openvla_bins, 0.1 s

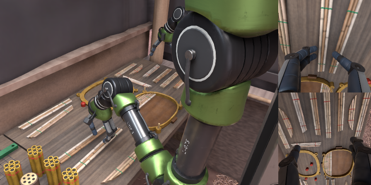R 129 -186 1283, -5 85 52, 85 31 -42, 126, tips 0 -75 146, 12 74 147, -12 74 147. L -141 156 912, -6 85 53, -86 -32 41, 38, tips 0 28 146, 12 -27 147, -12 -27 147. Base. Camera 675, 5 -85 -53

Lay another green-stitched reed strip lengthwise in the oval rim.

128 128 128 128 128 128 255 128 128 128 128 128 128 128 128 128 128 133 131 128 128 128 76 128 128 128 128 128 128 128 128 128 128 128 128
